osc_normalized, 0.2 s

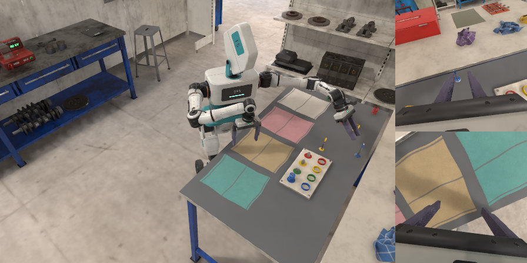R 438 -52 921, 0 0 -100, 0 -100 0, 128. L 636 523 985, 63 31 -71, 44 -90 0, 41. Base. Camera 1481 -597 2052, -72 18 -67, 26 96 -2

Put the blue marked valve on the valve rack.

[0.000, 0.000, 0.000, 0.000, 0.000, 0.000, -1.00, -0.012, 0.115, -0.064, -0.009, -0.012, 0.030, 0.37, 0.000, 0.000, 0.000]
